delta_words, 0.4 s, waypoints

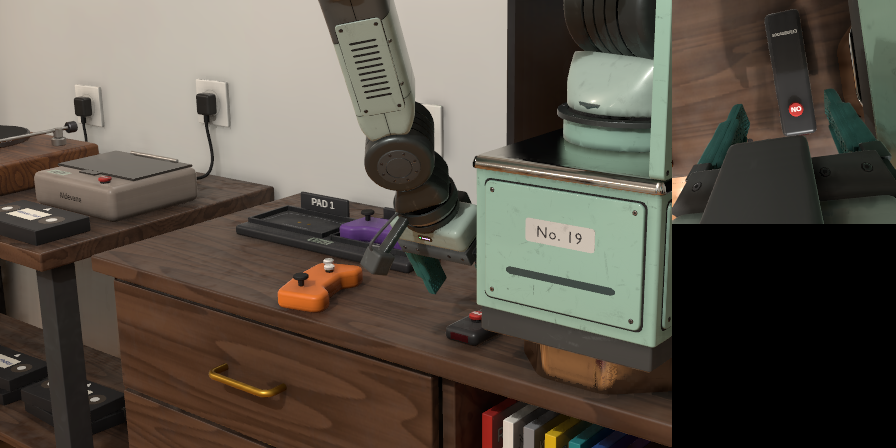R 137 428 1223, 36 85 40, 75 0 -67, 83. Camera 487, -1 27 96, 100 4 0

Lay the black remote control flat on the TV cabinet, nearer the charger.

R right 15 down 37 away 13 tipaway 0
